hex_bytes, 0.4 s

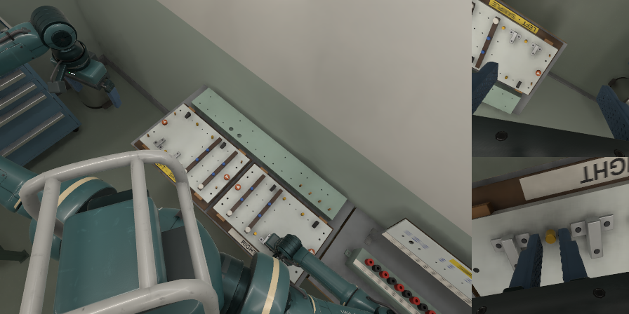R 239 1030 63, 1 100 1, -75 0 66, 20. L -319 603 430, 0 100 0, -92 0 39, 110. Base. Camera 1047, 8 91 40, 100 -9 0

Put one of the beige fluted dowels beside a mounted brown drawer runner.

44C906711800800800C93800800800800800800000800800800
